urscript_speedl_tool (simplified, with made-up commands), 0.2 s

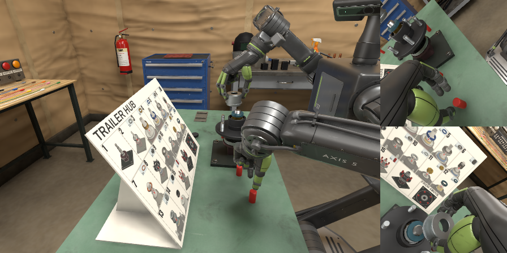R 139 206 669, 1 100 1, -100 0 3, 39, tips 15 20 124, 24 73 125, 6 74 125, -10 42 56, -22 42 51. L 153 346 422, 0 100 0, -15 0 -99, 26, tips 15 -26 124, 23 -67 125, 6 -67 125, -10 -40 66, -21 -39 60. Base. Camera 423, -1 43 90, 100 2 0

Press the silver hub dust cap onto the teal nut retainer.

right: speedl(in_tool([0.078, -0.041, 0.015, 0.00, 0.00, 0.00]), a=5)
right: rq_move(191)
right: set_thumb([0.000, 0.000, 0.000])
right: set_index([0.000, 0.000, 0.000])
right: set_middle([0.000, 0.000, 0.000])
right: set_ring([0.000, 0.000, 0.000])
right: set_little([0.000, 0.000, 0.000])
left: speedl(in_tool([0.000, 0.000, 0.000, 0.00, 0.00, 0.00]), a=5)
left: rq_move(187)
left: set_thumb([0.000, 0.000, 0.000])
left: set_index([0.000, 0.000, 0.000])
left: set_middle([0.000, 0.000, 0.000])
left: set_ring([0.000, 0.000, 0.000])
left: set_little([0.000, 0.000, 0.000])
set_base([0.000, 0.000, 0.00])
